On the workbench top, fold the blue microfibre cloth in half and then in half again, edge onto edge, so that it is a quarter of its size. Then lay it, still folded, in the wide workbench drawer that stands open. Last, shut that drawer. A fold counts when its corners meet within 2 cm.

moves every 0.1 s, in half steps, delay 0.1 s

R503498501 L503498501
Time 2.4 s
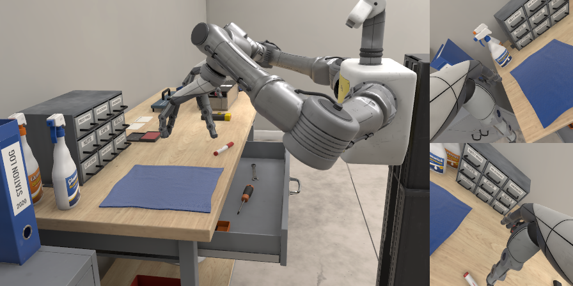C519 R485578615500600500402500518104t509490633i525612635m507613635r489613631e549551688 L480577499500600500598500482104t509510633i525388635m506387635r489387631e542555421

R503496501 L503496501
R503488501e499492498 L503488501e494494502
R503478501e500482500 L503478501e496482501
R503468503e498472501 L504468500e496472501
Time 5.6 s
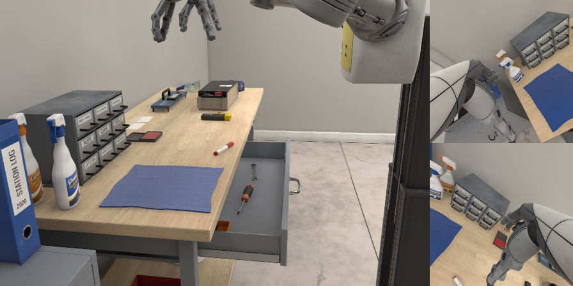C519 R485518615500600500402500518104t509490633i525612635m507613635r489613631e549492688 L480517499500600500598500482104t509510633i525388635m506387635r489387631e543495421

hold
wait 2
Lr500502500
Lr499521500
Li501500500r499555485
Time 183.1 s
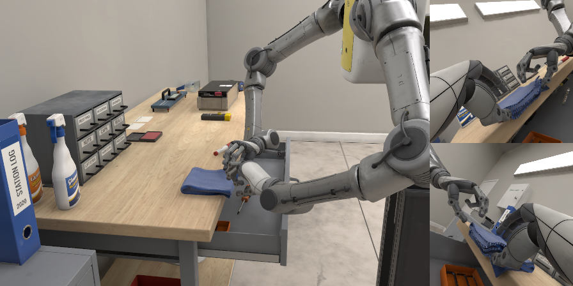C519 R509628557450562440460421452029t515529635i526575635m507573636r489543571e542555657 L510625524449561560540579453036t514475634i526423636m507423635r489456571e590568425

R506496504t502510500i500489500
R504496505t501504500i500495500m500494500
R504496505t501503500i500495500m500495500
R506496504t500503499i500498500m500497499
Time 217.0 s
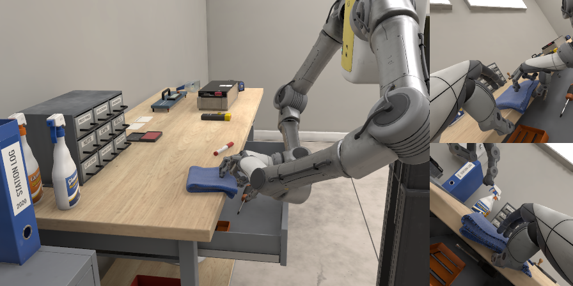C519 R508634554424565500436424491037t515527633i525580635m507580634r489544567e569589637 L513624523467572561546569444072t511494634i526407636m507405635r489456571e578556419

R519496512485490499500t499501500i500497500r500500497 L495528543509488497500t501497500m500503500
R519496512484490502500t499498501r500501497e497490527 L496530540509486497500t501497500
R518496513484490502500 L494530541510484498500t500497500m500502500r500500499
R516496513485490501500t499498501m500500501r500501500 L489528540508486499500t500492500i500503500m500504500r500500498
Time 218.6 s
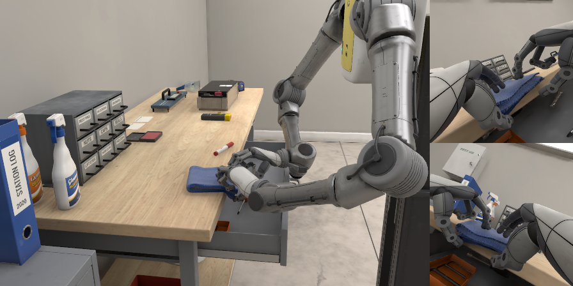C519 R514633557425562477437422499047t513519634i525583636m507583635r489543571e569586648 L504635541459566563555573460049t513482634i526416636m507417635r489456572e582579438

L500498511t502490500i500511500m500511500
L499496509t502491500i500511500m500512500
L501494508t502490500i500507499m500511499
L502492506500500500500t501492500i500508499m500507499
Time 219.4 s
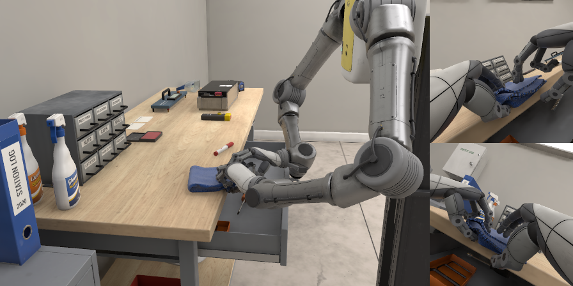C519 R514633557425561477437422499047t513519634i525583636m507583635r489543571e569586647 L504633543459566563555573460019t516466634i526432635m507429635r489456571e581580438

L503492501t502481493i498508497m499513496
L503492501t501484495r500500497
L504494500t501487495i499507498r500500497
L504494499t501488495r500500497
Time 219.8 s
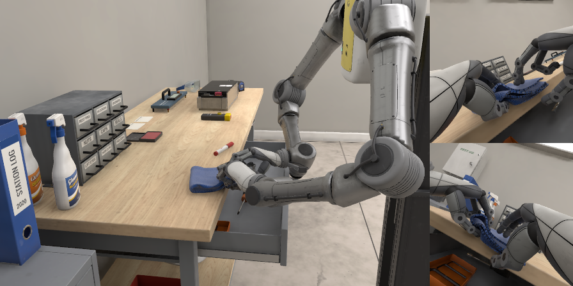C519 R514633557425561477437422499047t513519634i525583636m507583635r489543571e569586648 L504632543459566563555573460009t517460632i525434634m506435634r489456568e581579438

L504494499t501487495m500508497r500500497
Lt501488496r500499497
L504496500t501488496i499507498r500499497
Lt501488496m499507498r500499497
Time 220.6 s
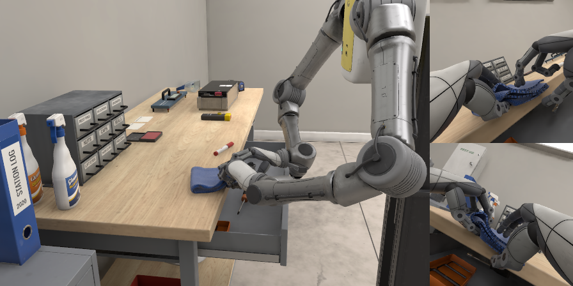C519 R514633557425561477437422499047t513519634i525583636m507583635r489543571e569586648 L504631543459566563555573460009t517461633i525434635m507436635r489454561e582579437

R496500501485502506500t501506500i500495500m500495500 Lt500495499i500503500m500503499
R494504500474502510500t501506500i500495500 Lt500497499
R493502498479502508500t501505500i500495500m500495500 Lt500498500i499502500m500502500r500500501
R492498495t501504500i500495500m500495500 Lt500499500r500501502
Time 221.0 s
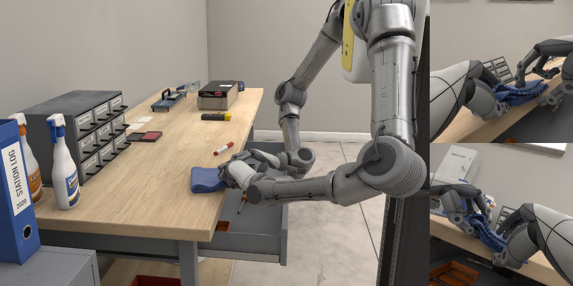C519 R512633556422555470441420510036t514525634i525578636m507578635r489543571e571587646 L504631543459566563555573460011t517462633i526434635m507435635r489454560e582579437

R493498494t501504500i500495500m500495500 Lt500499500r500501504
R496494495t501504500i500495500m500495500 Lt500499500r500501504
R502490499t501504500i500495500m500495500 Lt500499500i500501500r500501504
R504488500t501504500i500494500m500495500 Lt500499500m500501500r500501503
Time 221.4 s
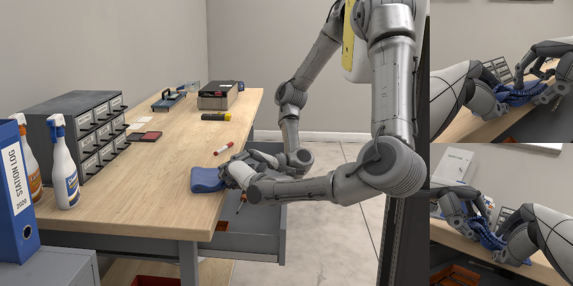C519 R511632555422555470440420510026t515529634i525571636m507571635r489543571e570587645 L504631542459566563555573460013t516464634i525434636m507435635r489455565e582579437

R507490502t501504500i500494500m500495500 Lt500499500r500501503
Rt501504500i500494500m500495500 Lr500501503
R504496500t501504500i500494500m500495500 Lm500502499
R504496500t501504500i500494500m500495500 Lr500500502
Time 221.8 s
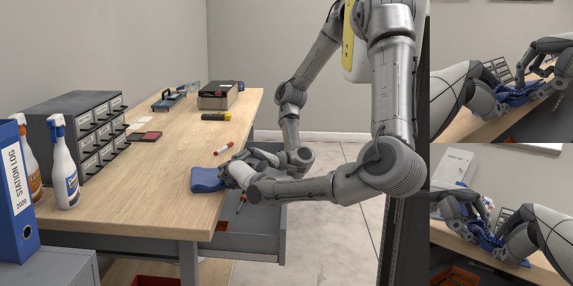C519 R512631555422555470441420510014t516534634i525564636m507565635r489543571e570587645 L504631543459566563555573460014t516464634i525434636m507435636r489457568e582579437

Rt501505500m500495500
Rt501505500
R504498500t500503500m500499500
Rt501508498i499494498m500495498r500500499
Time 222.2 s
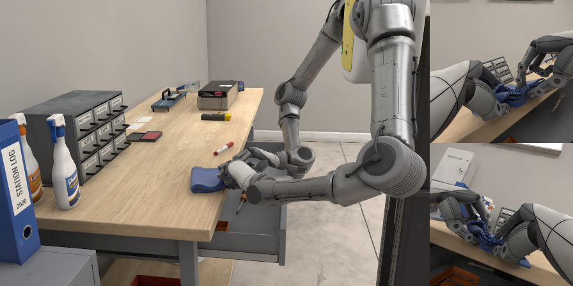C519 R512631555422555470441420510008t516537635i526561636m507562636r489543571e570587645 L504631543459566563555573460014t516465634i525434636m507435636r489456569e582579437

Rt501515495i498490497m500491496r500500497
Rt502516495i498489497 Lr500500501
Rt501513495i499491497r500500497 Lt500499500
Rt501511496i499492497m499494497r500500497
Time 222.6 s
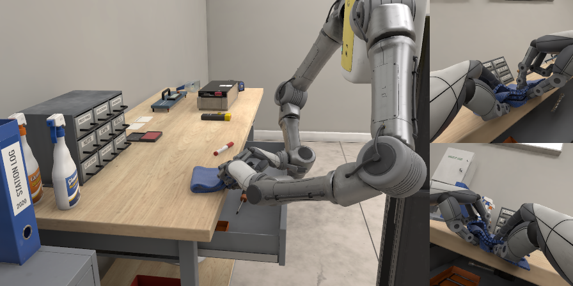C519 R512631555422555470441420510004t517539634i526558636m507560635r489543568e570587645 L504631543459566563555573460014t516465635i525434636m507435636r489456570e582579437

Rt501509497i499494498m499495498r500500497
Rt501507498i499495498m499496498r500500497
Rm500496499r500501497 Lt500497499i500502499m500502499
Rt501507499 Lt500495499m500503499r500500499
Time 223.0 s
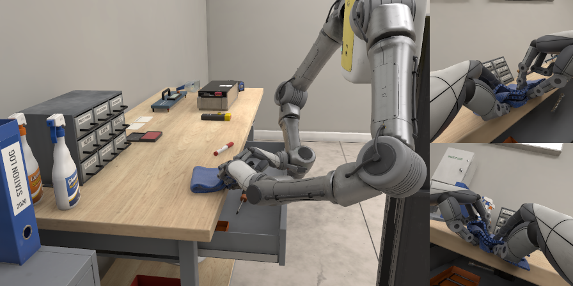C519 R512631555422555470441420510005t516538634i526558636m507560636r489544563e570587645 L504631543459566563555573460013t516464634i525435635m507436636r489456570e582579437

Ri499496499r500501499 Li500502499r500500498
Rt501507498m499497498r500501500 Lr500500497
Rt501506498
Rt501505499m500497499r500500502 Lr500500498
Rt501504499r500499503
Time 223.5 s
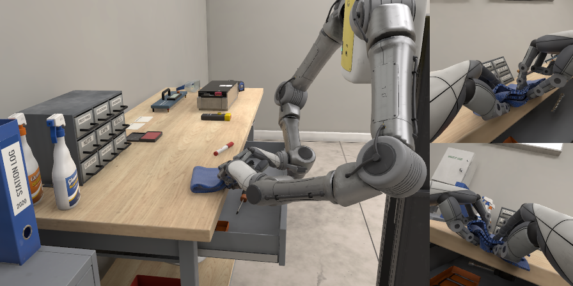C519 R512631555422555470441420510005t516537635i526558636m507560636r489545564e570587645 L504631543459566563555573460012t516464634i525435635m507436636r489456567e582579437

Ri499497499m500497499r500499503
Rr500499503
Rt501504499
R502498506m500498499r500500502
R502498510r500500502
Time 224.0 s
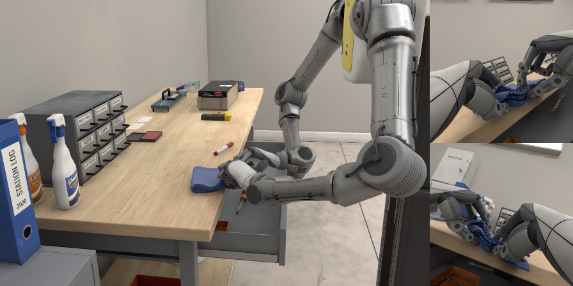C519 R512631555422555470441420510006t516537635i526558636m507560636r489544568e570587646 L504631543459566563555573460012t516464634i525435635m507436636r489456567e582579437

R502498512
R501498515t501503499
R501498515
R501498515e493492509
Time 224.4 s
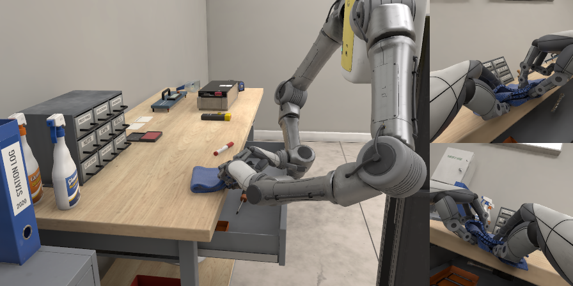C519 R512631558422555470440420510006t516537635i526559636m507560636r489544569e571586648 L504631543459566563555573460012t516464634i526435635m507436636r489456567e582579437

R501498515r500500501
R500498513 Li500502500
hold
hold
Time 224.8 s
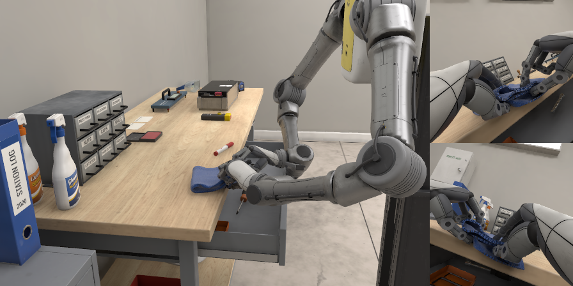C519 R512630559422554470441420510006t516537635i526559636m507560636r489544570e570585649 L504631543459566563555573460012t516464635i526434636m507436636r489456567e582579437

Li499503499m500503499
Lt500496499
hold
R503500507
R503500509
R502498512
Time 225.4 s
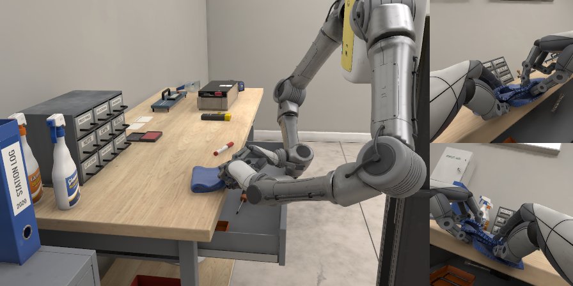C519 R512631560422554470441420510006t516537635i526559636m507560636r489544570e570585649 L504631543459566563555573460012t516464635i525435635m507436636r489456567e582579437

R502498512
R500498513
R502500512
hold
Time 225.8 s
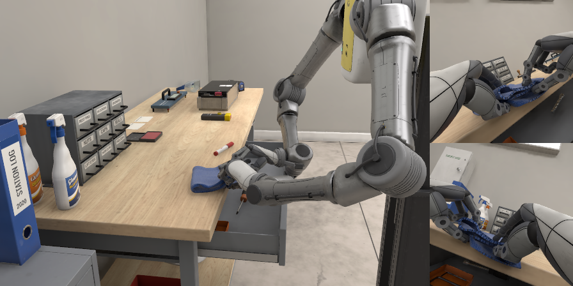C519 R511631562422555470441420510006t516537635i526559636m507560636r489544570e570585651 L504631543459566563555573460012t516464635i525435635m507436636r489456567e582579437

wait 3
Lt500497499
Lr500500501
hold
hold
Rt501511498i498493498m499495498 Lt500497499i500502499r500500501
Rt502522493i497488496m499490495r500500497 Lm500502499
Rt504533486i496483493m499485492 Li500502500r500500501
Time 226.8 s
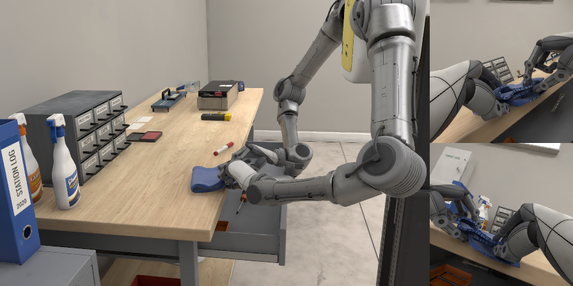C519 R511631562422555470441420510003t517539635i526558636m507559636r489544570e570585651 L504631543459566563555573460013t516464634i526435635m507436636r489456568e582579437

Rt504535483i495481491m499483490r500500497
Rt504534484m498483491r500500497 Li500502500
Rt504534484r500500497
R501498504t504533484i493483492r500500497
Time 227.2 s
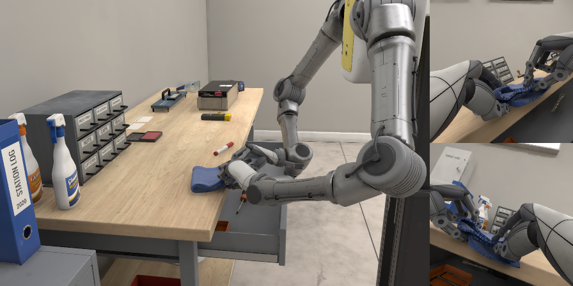C519 R511631562422554470441420510000t517540634i528556635m503556635r489544566e570585651 L504631543459566563555573460013t516464634i526435636m507436636r489456569e582579437

R502498506t504533484r500501497
R503498507t504534484r500501497 Lr500500501
R503498509t504534484
R504498511t504534484r500501498
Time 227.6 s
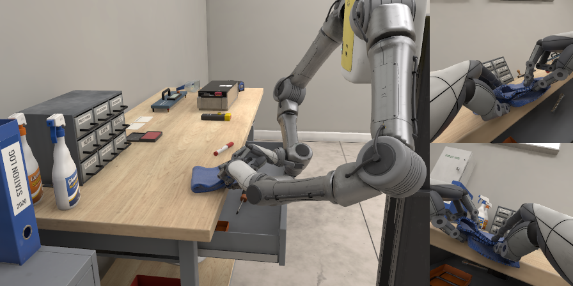C519 R511630563422555470441420510000t517541634i529556635m504557635r489545562e570584652 L504631543459566563555573460013t516464634i526435636m507436636r489456569e582579437

R502498512t504534484
R502500512t504534484r500501499
R502500512t504534484r500501499
Rt504534484
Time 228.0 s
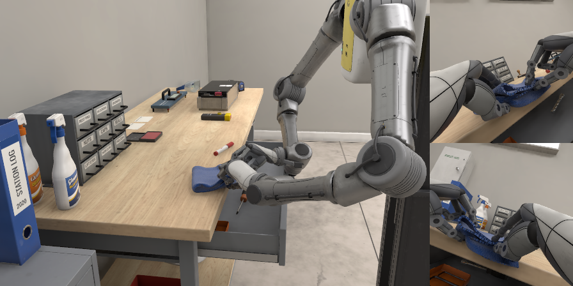C519 R511631564422554470441420510000t517541634i529556635m504557635r489546561e570584653 L504631543459566563555573460013t516464634i526435636m507436636r489456569e582579437

Rt504534484
Rt504534484
Rt504534484
Rt504534484
Rt504534484
R503498503t503529487i494487495m502488493r500500501 Lt499502501i500498501m500498501
R506498498t500508496i497503499m502504498r500498505 L506500498t496519503i501480503m500480503r500500501
R504496494t497482500i499521501m502518500r500497507 Lt494537501i500461501m500463502r500500502
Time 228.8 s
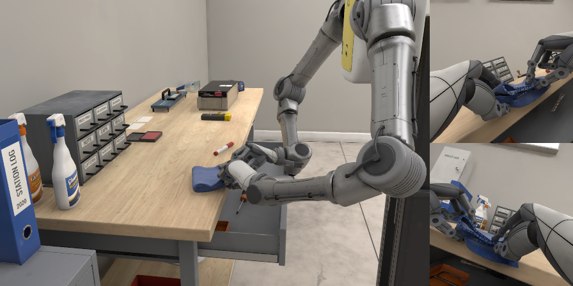C519 R512631564422555470441420510000t517541634i528557636m506558635r489546561e570584653 L504631543459566563555573460023t515469636i526429638m507430637r489456570e582579437

R500492494t496473500i499525500m501523500r500499506 L507498497t494541497i499460498m499461499
R499490496t495470500i499522499m501525501r500499506 L507498497i499472496
R504492499503500501500t497484500i498515499r500500505 L507500497m499485497
R509496501504500499500t499496500 L507498497i500496499m500493498
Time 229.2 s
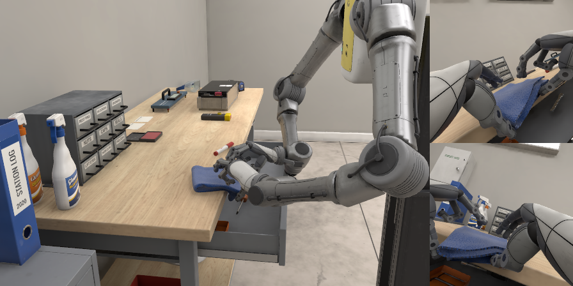C519 R511629563422555471441420510055t512513634i526584635m507585635r489543570e570584653 L506631542459566563555573460102t509509633i526390636m507391636r489456571e583578437

R513498500505500496500t500502500i500503500m500502500 L509498497
R515498499509502495500 L511498494
R516498498511504494500e501502497 L512498493
R518498496511504494500e500504494 L512496491
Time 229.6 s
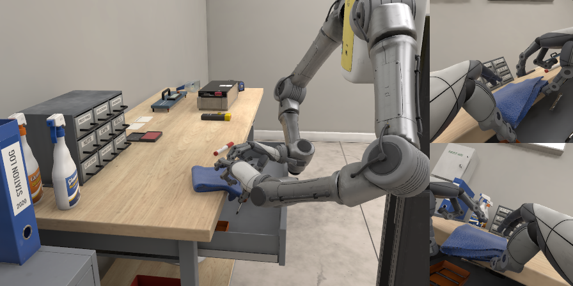C519 R514629563423559475438422506056t513515634i526587635m507587635r489544571e571584653 L507631540459566563555573460104t509510633i526388635m507387635r489456571e585578435

R516500492514504493500 L514492491
R514502486515506490500 L516488486
R510504481515508490500 L518486480
R505506474514508491500 L517484472498502501500
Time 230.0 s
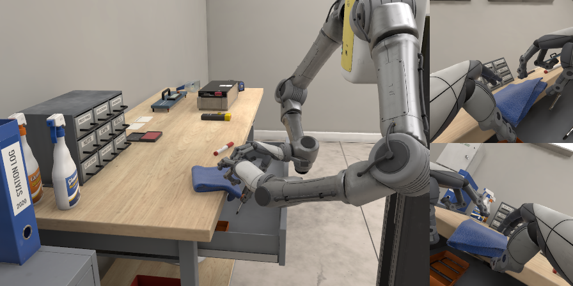C519 R517630561427566485433426500056t513515634i526587635m507587635r489544571e572587650 L510629537459566563555573460104t509510633i526388635m507387635r489456571e587575432

R500506472514508491500 L513480467494506502500
R495504474512508491500 L511476460489512506500
R492504478512508491500 L512468451486516507500
R494502483508504493500e490502474 L513464442484518508500
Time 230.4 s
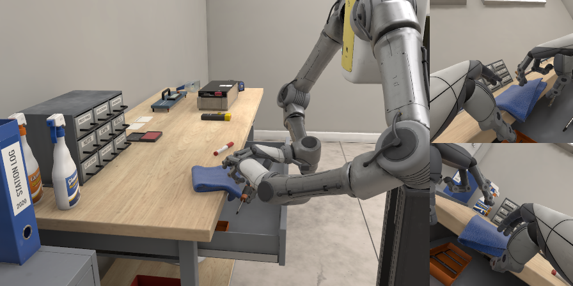C519 R515632555431572495428430498056t513515634i526587635m507587635r489544571e573590642 L513625528461569561550572451104t509510633i526388635m507387635r489456571e585564423

R494500489504502494500 L514462441483520506500
R494498496500500496500 L514466446485518506500
L511472455487516505500
L508480471493510503500
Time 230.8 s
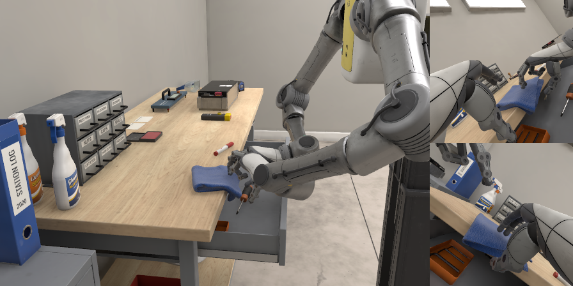C519 R514632554433574497426433497056t513515634i526587635m507587635r489544571e571589640 L515618515466574558538567437104t509510633i526388635m507387635r489456571e579546414

R503498503500500500500 L506490487496506501500
hold
R503498501
L501498504
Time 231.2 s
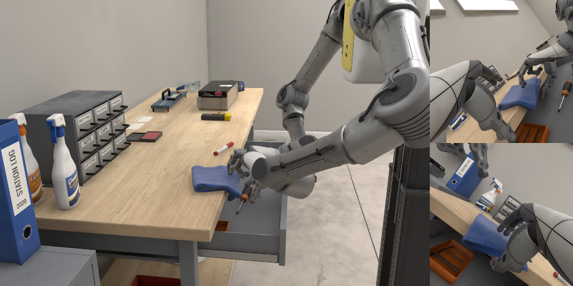C519 R514632554433574497426433497056t513515634i526587635m507587635r489544571e571589640 L516617514466575558537567436104t509510633i526388635m507387635r489456571e577543413

hold
R503500503t500498500i500502500m500501500
R502508510499498509500t499495500i500505500m500504500
R500518517499496515500
R492524520499496520500
R484524519500496517500t500499500
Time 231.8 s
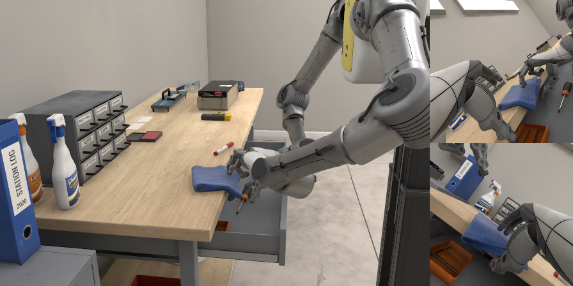C519 R514635556428569496431428496064t512511634i526591635m507591635r489544571e572589641 L516617515466574558537567436104t509510633i526388635m507387635r489456571e577543413

R472514510500496511500
R463502503
R461492499499500498500e474486495
R465484498500500494500
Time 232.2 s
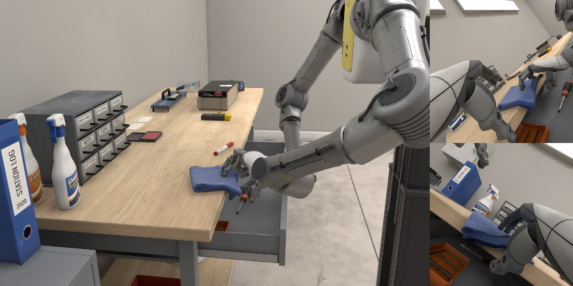C519 R506637557424564494436424495065t512510634i526592635m507591635r489544571e568588640 L516617515466574558537567436104t509510633i526388635m507387635r489456571e577543413

R476478498500500489500
R487474500500500487500
R496474501500500489500
R498478501502500493500
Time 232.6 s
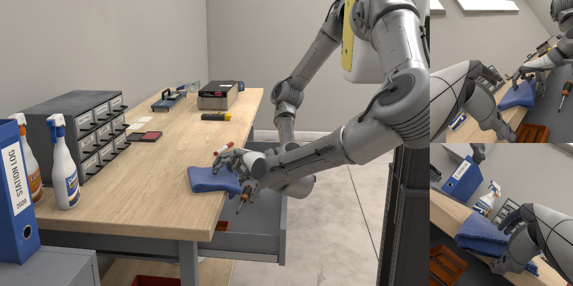C519 R502632557429571494430429495065t512510634i526592635m507591635r489544571e565585643 L516617515466574558537567436104t509510633i526388635m507387635r489456571e577543413

R500488500500500496500
R501494502
hold
hold
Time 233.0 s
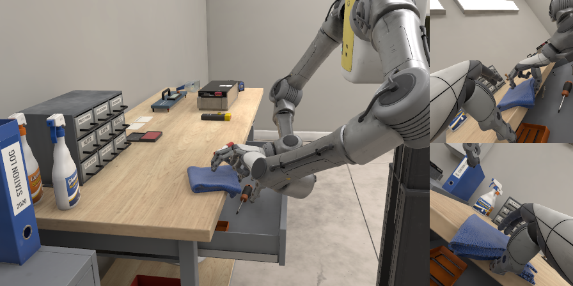C519 R502631557431572494428431494065t512510634i526592635m507591635r489544571e565585643 L516617515466574558537567436104t509510633i526388635m507387635r489456571e577543413

hold
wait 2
R504502500500498500500t500502500i500498500m500499500
R507506502501496497500t501506500i500494500m500495500
R508508504500496496500t501509500i500491500m500492500
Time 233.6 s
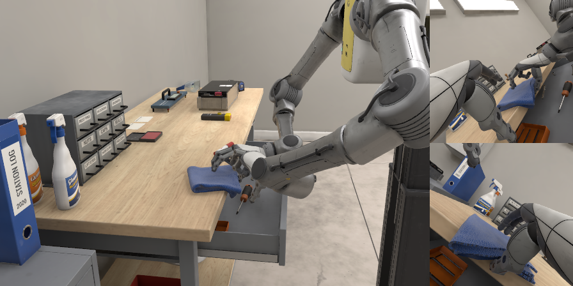C519 R502632557432573494427432493059t512513634i526588635m507588635r489544571e565584644 L516617515466574558537567436104t509510633i526388635m507387635r489456571e577543413

R508506504500496494500t502511500i500489500m500489500
R508504504500494494500t502511500i500489500m500489500
R508502504501494491500t502510500i500489500m500489500
R508504504501496491500t501507500i500495500m500496500
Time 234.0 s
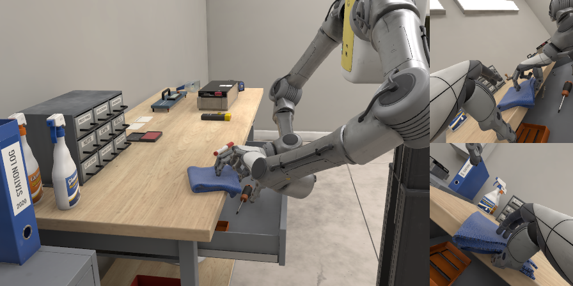C519 R504633557436577491424436490033t514526634i526575635m507576635r489544571e565584646 L516617515466574558537567436104t509510633i526388635m507387635r489456571e577543413

R506502504501496491500t500502500i500496500m500496500e491490510
R506500504501496491500t500502500
R505498502502494489500t500505499i499495499m500496499r500500499
R503496501503496484500t501513497i498491498m500492498r500500497
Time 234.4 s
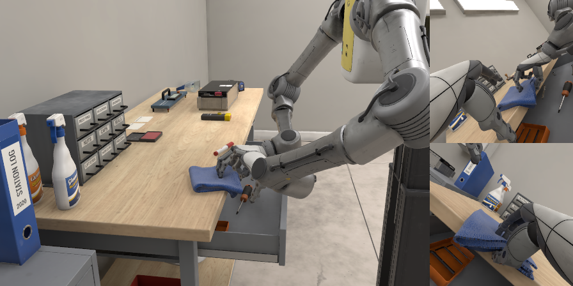C519 R505634557442581490420442487028t515530634i526574636m507574635r489544571e563582649 L516617515466574558537567436104t509510633i526388635m507387635r489456571e577543413

R498492501503500480500t501518495i498488497m499489497
R496490501504500477500t501514496r500500497
R496490501504500477500t500505499i500494499m500495499r500500497e478482504
Rt499498501i500499500m500500501r500500497
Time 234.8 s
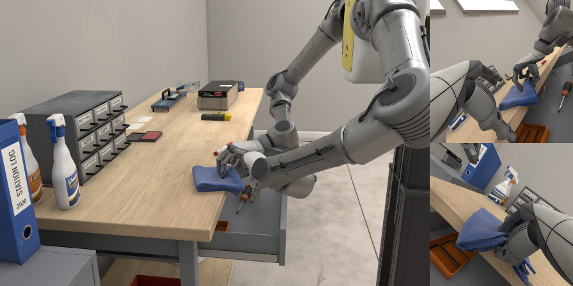C519 R505632557455589492413454485012t517539632i525566634m506567633r489544567e561579650 L516617514466574558537567436104t509510633i526388635m507387635r489456571e577543413

R497498503500500496500t499498501r500500497
R501500502t499497501i500499500r500501497
Rt499496501
Ri500499501r500501500
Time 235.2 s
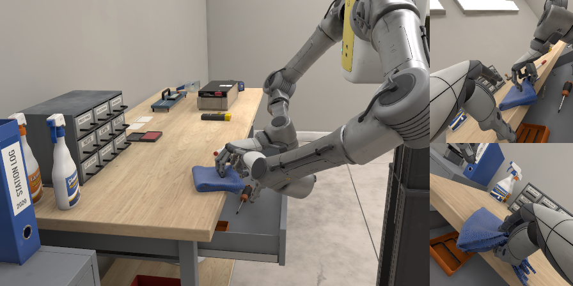C519 R504632557456590493412456485013t517537632i525567634m506567634r489545564e560578650 L516617515466574558537567436104t509510633i526388635m507387635r489456571e577543413

Rt499496502i500500501
Rt499497501r500500503
Rr500499503
Rt500501500i500499500r500499503
Rt500501500r500499502
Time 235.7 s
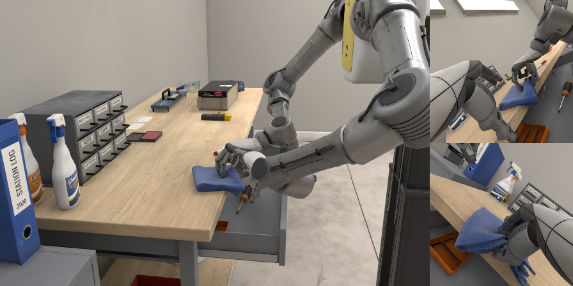C519 R504632557456590493412456485017t516533634i525566635m506567634r489544568e560578650 L516617515466574558537567436104t509510633i526388635m507387635r489456571e577543413

Rr500500502
hold
Rt500504499i500498499m500498500
R501500502t501510497i500495498m500495499r500500499
Rt501517495i499492498m500492498r500500497
Rt501516494i499491497m500492497
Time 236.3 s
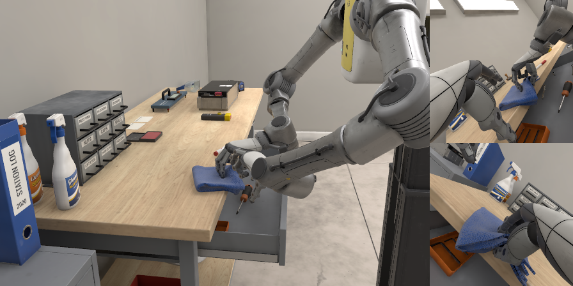C519 R504632557456590493412456485011t516537633i525564635m506565634r489544568e560578650 L516617515466574558537567436104t509510633i526388635m507387635r489456571e577543413

Rt500510497i499494498m500496498r500500497
Rt500504499i500498499m500499500r500501497
R501500502t499501500i500499500r500501498
R501498502t500503500i500498500
